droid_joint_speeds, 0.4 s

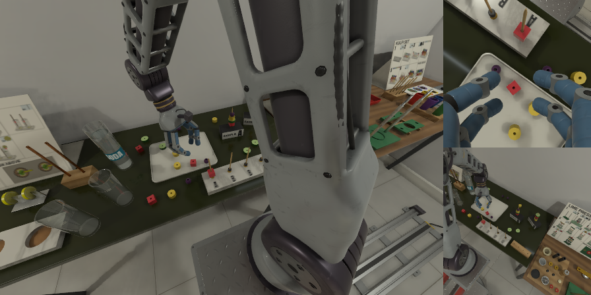R joints -24 22 114 -5 64 -101, 675 143 130, -28 -21 -94, -60 80 1, 37, tips 18 -26 147, 18 27 147, -18 26 146, -18 -26 146. Torso joints 350. Base. Head -21 48. Camera 305 162 519, 62 -24 -75, -36 -93 0

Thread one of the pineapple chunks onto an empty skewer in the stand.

[-0.13, 0.30, -0.30, -0.22, -0.05, -0.40, 0.71, 0.000, 0.000, 0.000, 0.000, 0.000, 0.000, 0.000, 0.000, 0.000, 0.000, 0.000, 0.000, 0.000, 0.000, 0.000, 0.000, 0.00, 0.00]
